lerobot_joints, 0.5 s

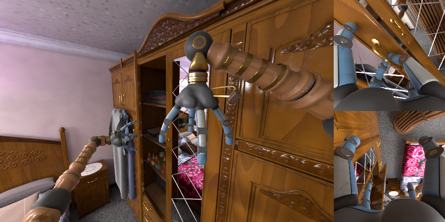R joints 33 122 -56 95 129 -115 -8, 495 -52 1867, 0 0 -100, 0 100 0, 195, tips 0 -110 179, 109 0 179, 0 109 179, -109 0 179. L joints 35 74 -36 38 -58 75 -165, 988 341 1670, 48 -88 1, -88 -48 1, 0, tips 0 7 179, 116 0 177, 1 -6 177, -121 0 175. Torso joints 714. Camera 129 10 2020, 98 8 -16, 9 -100 0
{"right_j1.pos": 32.5, "right_j2.pos": 122.2, "right_j3.pos": -55.8, "right_j4.pos": 95.4, "right_j5.pos": 129.3, "right_j6.pos": -115.1, "right_j7.pos": -8.0, "right_grip.pos": 100, "right_thumb_x.pos": 0.0, "right_thumb_y.pos": -109.6, "right_thumb_z.pos": 178.9, "right_index_x.pos": 109.4, "right_index_y.pos": -0.1, "right_index_z.pos": 179.0, "right_middle_x.pos": 0.0, "right_middle_y.pos": 109.4, "right_middle_z.pos": 179.0, "right_ring_x.pos": -109.4, "right_ring_y.pos": -0.1, "right_ring_z.pos": 179.0, "left_j1.pos": 34.8, "left_j2.pos": 73.8, "left_j3.pos": -36.1, "left_j4.pos": 37.5, "left_j5.pos": -57.9, "left_j6.pos": 74.6, "left_j7.pos": -164.8, "left_grip.pos": 0, "left_thumb_x.pos": 0.0, "left_thumb_y.pos": 6.7, "left_thumb_z.pos": 179.4, "left_index_x.pos": 115.9, "left_index_y.pos": 0.0, "left_index_z.pos": 176.7, "left_middle_x.pos": 0.8, "left_middle_y.pos": -5.8, "left_middle_z.pos": 176.8, "left_ring_x.pos": -121.2, "left_ring_y.pos": 0.0, "left_ring_z.pos": 175.2, "t1.pos": 714.5}

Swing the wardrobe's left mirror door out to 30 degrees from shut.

{"right_j1.pos": 32.5, "right_j2.pos": 122.2, "right_j3.pos": -55.8, "right_j4.pos": 95.4, "right_j5.pos": 129.3, "right_j6.pos": -115.1, "right_j7.pos": -8.0, "right_grip.pos": 100, "right_thumb_x.pos": 0.0, "right_thumb_y.pos": -109.6, "right_thumb_z.pos": 178.9, "right_index_x.pos": 109.3, "right_index_y.pos": -0.1, "right_index_z.pos": 179.0, "right_middle_x.pos": 0.0, "right_middle_y.pos": 109.3, "right_middle_z.pos": 179.0, "right_ring_x.pos": -109.3, "right_ring_y.pos": -0.1, "right_ring_z.pos": 179.0, "left_j1.pos": 34.3, "left_j2.pos": 75.3, "left_j3.pos": -35.9, "left_j4.pos": 34.1, "left_j5.pos": -57.5, "left_j6.pos": 76.9, "left_j7.pos": -166.4, "left_grip.pos": 0, "left_thumb_x.pos": 0.0, "left_thumb_y.pos": -17.6, "left_thumb_z.pos": 163.2, "left_index_x.pos": 115.6, "left_index_y.pos": 0.0, "left_index_z.pos": 176.8, "left_middle_x.pos": 0.1, "left_middle_y.pos": 22.4, "left_middle_z.pos": 155.5, "left_ring_x.pos": -120.9, "left_ring_y.pos": 0.0, "left_ring_z.pos": 175.4, "t1.pos": 714.5}
